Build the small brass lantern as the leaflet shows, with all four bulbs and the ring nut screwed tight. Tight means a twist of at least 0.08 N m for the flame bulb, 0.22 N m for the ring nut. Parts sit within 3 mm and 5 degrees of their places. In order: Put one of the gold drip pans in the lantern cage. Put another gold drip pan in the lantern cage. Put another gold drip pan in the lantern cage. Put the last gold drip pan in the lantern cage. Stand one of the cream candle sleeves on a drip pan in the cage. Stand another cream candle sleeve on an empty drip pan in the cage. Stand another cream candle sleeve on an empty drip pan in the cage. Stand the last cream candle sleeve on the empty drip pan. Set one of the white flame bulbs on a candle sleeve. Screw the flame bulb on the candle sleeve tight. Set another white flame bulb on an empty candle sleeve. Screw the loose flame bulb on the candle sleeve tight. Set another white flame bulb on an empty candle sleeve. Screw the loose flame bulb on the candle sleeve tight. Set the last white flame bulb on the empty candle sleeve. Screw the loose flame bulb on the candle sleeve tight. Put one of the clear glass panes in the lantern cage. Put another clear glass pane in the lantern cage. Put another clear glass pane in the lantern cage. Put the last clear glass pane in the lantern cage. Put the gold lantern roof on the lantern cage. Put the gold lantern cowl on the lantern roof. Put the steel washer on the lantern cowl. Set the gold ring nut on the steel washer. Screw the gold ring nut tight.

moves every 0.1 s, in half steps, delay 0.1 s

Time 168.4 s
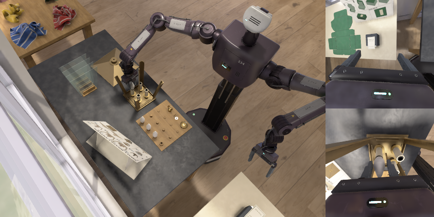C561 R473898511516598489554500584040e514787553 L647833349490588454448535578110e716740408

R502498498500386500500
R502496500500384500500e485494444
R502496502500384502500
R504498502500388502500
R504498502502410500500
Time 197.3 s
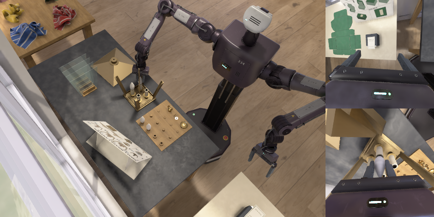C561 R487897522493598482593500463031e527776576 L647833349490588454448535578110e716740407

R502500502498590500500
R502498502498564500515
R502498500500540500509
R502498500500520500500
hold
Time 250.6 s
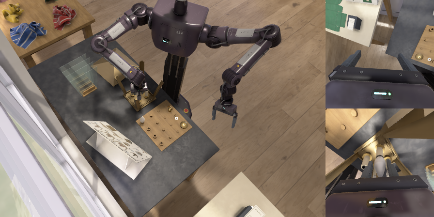C561 R485897497493598518407500462040e432791510 L608833413507588454424535556110e652740492

R498500502500434500488
R498500504500462500500
hold
R498500502498530500500
R500500504500570500500
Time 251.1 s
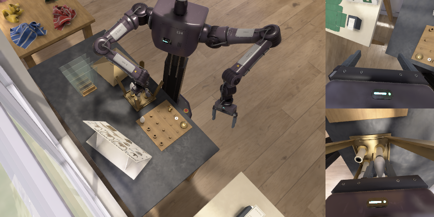C561 R485897497489598515418500442031e434790508 L608833413506588454424535556110e652740492

R500500504500598500500e475512532
R502500504498610500495
R502500504500614500500
R502500504500614500500
R502500504500614500500
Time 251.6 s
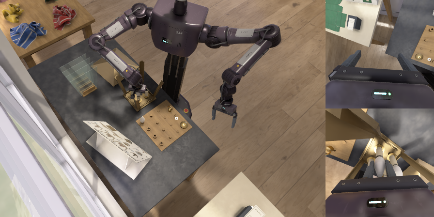C561 R485897497508598517409500541031e425795521 L607833413507588454424535556110e652740492

R502500502500610500500e472510556
R502500502500590500500
R502500502500564500514
R502500502500538500509
hold
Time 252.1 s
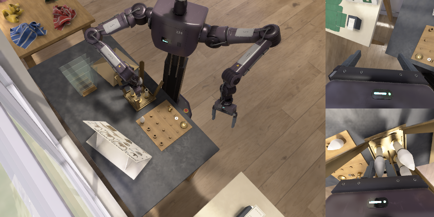C561 R485897497517598507461500592037e420797532 L607833413507588454424535556110e652740492

R502500502500470500500
R500500502500430500500e516492457
R498500502500404500500
R498498502500390500500
R500498504500386500500e535484435
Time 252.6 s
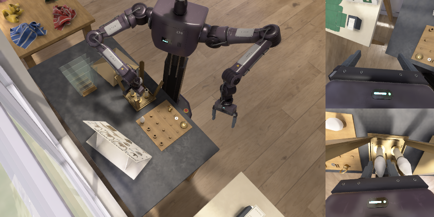C561 R485898497509598517412500547040e424795522 L608833413507588454424535555110e652740492

R498498504500386500500
R498498504500384500500
R498500502498388500500
R498500502500410500500
R498498504500436500488e523488474
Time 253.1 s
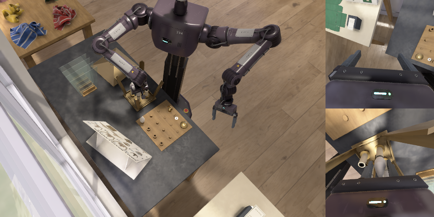C561 R485898497490598516415500448040e433791509 L608833413506588454424535555110e652740492

R500498504500462500500
R500500502498488500500
R498500504500530500500
R500500504500570500500
R500500504500598500500
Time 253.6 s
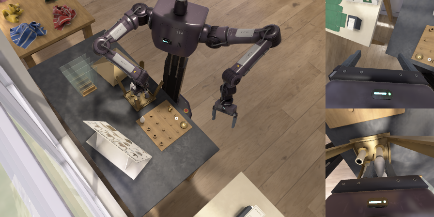C561 R485898497491598517410500456031e433791509 L608833413507588454424535556110e652740492

R502500504500610498495
R502500504500614500500e467512547
R502500504500614500500
R502500504500614500500
R502500504500610500500
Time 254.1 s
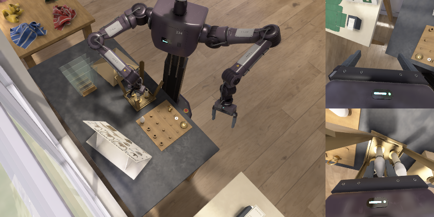C561 R485898497511598515420500560031e423795524 L607833413507588454424535556110e652740492

R504500504500590500500
R504500502500564500515
R504500502500538498509e492498515
R504500502500518500500
R504500502500506500500
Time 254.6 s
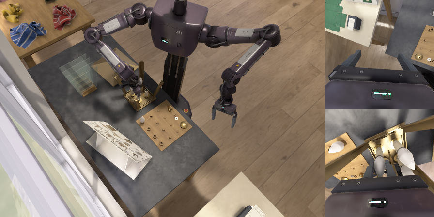C561 R485898497517598507463500593031e420797532 L607833413507588454424535556110e652740492

hold
hold
hold
hold
hold
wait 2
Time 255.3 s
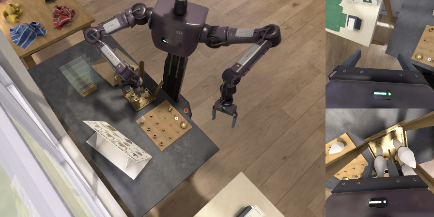C561 R485898497518598507463500593040e420797532 L608833413507588454424535556110e652740492

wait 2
R498500502500464500500
R498500502500424500500
R500498502500402500500
R500498502500392500500
R500498502500386500500e535482435
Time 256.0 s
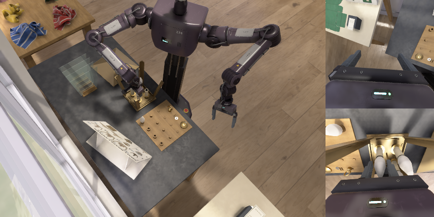C561 R485898497511598516417500556040e424795522 L608833413507588454424535556110e652740492

R500500504500386500500
R498500504500386500500
R498500504500390500500
R498498502500410500500
R498498502498434500488e521484474
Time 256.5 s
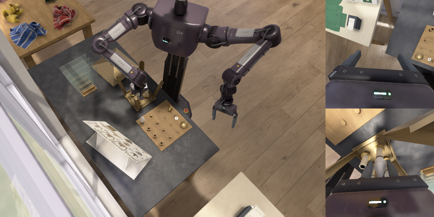C561 R485898497491598517411500455040e434791508 L608833413506588454424535555110e652740492

R500498504500460500500
R500500502500488500500
R498500502500532500500
R500500504500572500500
R500500504498596500500
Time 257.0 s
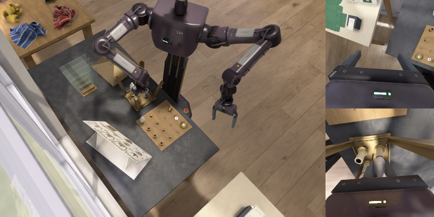C561 R485898497490598517414500449031e433791509 L608833413506588454424535556110e652740492

R500500504498608500500
R502500504500614500495
R502500504500616500500e467512553
R502500504500614500500
R504500502500610500500
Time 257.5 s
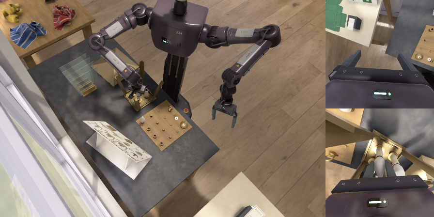C561 R485898497509598516414500551031e423795524 L607833413507588454424535556110e652740493

R504500502500590498500
R504500502500564498514
R504500502500538500509
R504500502500512500500
R504500502500470500500
